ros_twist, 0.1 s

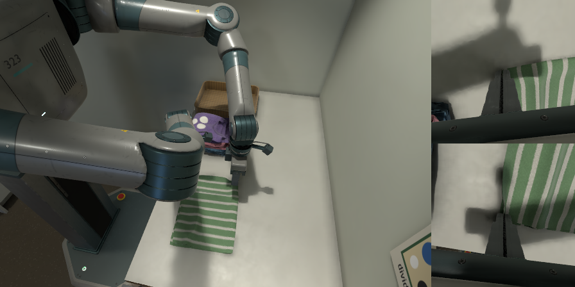R 416 71 14, 3 -5 -100, 8 -100 5, 2. L 588 81 15, -4 -5 -100, 8 -100 5, 2. Base. Camera 623 -424 772, -14 66 -74, 98 19 -1

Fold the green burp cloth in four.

right_twist: {linear: {x: -0.001, y: -0.004, z: 0.020}, angular: {x: 0.00, y: 0.00, z: 0.00}}
right_gripper: {position: 0.001}
left_twist: {linear: {x: 0.002, y: -0.009, z: 0.018}, angular: {x: 0.00, y: 0.00, z: 0.00}}
left_gripper: {position: 0.005}
cmd_vel: {linear: {x: 0.000, y: 0.000}, angular: {z: 0.00}}
